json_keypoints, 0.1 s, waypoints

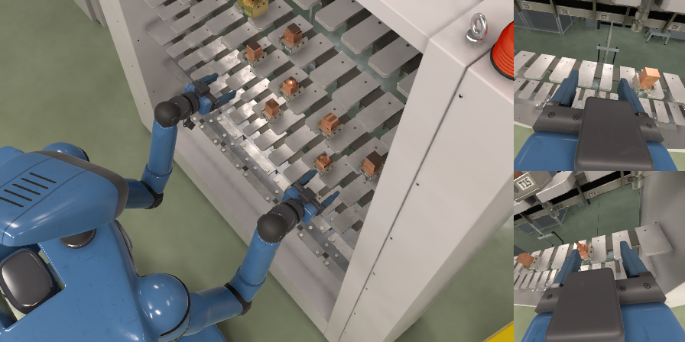R 627 -156 1210, 94 14 -30, 10 -98 -15, 74. L 619 301 1201, 94 11 -31, 9 -99 -10, 74. Base. Camera 55 -632 2596, 29 39 -87, 78 -62 -2
{"right": {"points": [513.5, -173.8, 1246.3, 621.7, -110.2, 1217.1, 631.3, -202.6, 1202.8]}, "left": {"points": [506.0, 287.7, 1237.9, 623.4, 254.5, 1196.4, 615.4, 347.7, 1205.6]}, "base": [0.0, 0.0, 0.000]}

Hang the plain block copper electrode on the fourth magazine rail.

{"right": {"points": [512.2, -224.7, 1305.5, 629.9, -172.9, 1297.4, 633.4, -266.8, 1293.5]}, "left": {"points": [511.6, 255.0, 1302.0, 632.4, 211.5, 1291.4, 630.0, 305.4, 1294.1]}, "base": [-0.8, 0.4, 0.000]}
